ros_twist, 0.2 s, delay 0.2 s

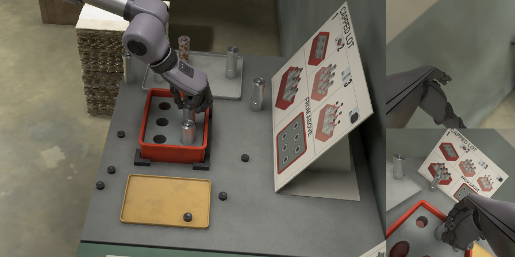R 438 -427 920, 0 0 -100, 98 18 0, 25, tips 16 26 124, 22 65 125, 5 67 125, -12 43 56, -28 40 51. L 592 425 1036, 0 0 -100, -100 0 0, 96, tips 15 12 123, 26 -105 124, 5 -106 125, -16 -106 122, -40 -102 103. Base. Camera 647 -1364 1751, -15 71 -69, 97 24 4

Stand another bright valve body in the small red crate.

right_twist: {linear: {x: 0.002, y: -0.001, z: -0.003}, angular: {x: 0.00, y: 0.00, z: 0.02}}
right_gripper: {position: 0.010}
right_thumb: {thumb_x: -0.005, thumb_y: -0.015, thumb_z: 0.008}
right_index: {index_x: 0.000, index_y: 0.008, index_z: 0.004}
right_middle: {middle_x: 0.000, middle_y: 0.006, middle_z: 0.005}
right_ring: {ring_x: 0.000, ring_y: 0.000, ring_z: 0.000}
right_little: {little_x: 0.000, little_y: 0.000, little_z: 0.000}
left_twist: {linear: {x: 0.000, y: 0.000, z: 0.000}, angular: {x: 0.00, y: 0.00, z: 0.00}}
left_gripper: {position: 0.096}
left_thumb: {thumb_x: 0.000, thumb_y: 0.000, thumb_z: 0.000}
left_index: {index_x: 0.000, index_y: 0.000, index_z: 0.000}
left_middle: {middle_x: 0.000, middle_y: 0.000, middle_z: 0.000}
left_ring: {ring_x: 0.000, ring_y: 0.000, ring_z: 0.000}
left_little: {little_x: 0.000, little_y: 0.000, little_z: 0.000}
cmd_vel: {linear: {x: 0.000, y: 0.000}, angular: {z: 0.00}}
